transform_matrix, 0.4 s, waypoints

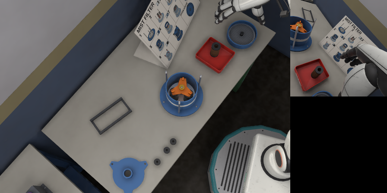R 402 -490 1099, 0 1 -100, 99 17 0, 136, tips 19 -26 171, 31 164 170, 5 164 176, -18 160 170, -40 158 138. Camera 474 298 2308, 18 -27 -95, -95 -29 -9
matrix: -0.165 0.986 -0.003 0.402 0.986 0.165 0.012 -0.490 0.013 -0.001 -1.000 1.099; gripper: 0.136; thumb: 0.019 -0.026 0.171; index: 0.031 0.164 0.170; middle: 0.005 0.164 0.176; ring: -0.018 0.160 0.170; little: -0.040 0.158 0.138

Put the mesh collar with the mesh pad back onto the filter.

matrix: 0.074 0.997 -0.004 0.373 0.997 -0.074 0.003 -0.546 0.003 -0.005 -1.000 1.059; thumb: 0.019 -0.026 0.172; little: -0.040 0.158 0.139
